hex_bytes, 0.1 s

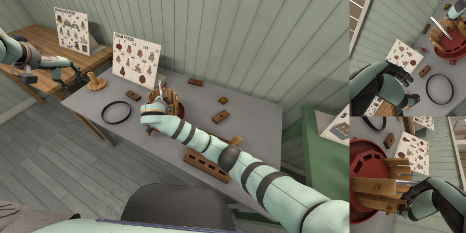R -30 447 388, 53 75 39, -47 -12 87, 7, tips 13 27 105, 21 45 106, 5 47 106. L -353 279 351, -19 98 9, -44 0 -90, 27, tips 13 -20 104, 20 -59 105, 5 -59 105. Base. Camera 644, 0 81 59, 100 0 0

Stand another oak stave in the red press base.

8137FE817800800800FFF800800800800800800800800800800800800800800800AC3800800800800800800800800800800800800
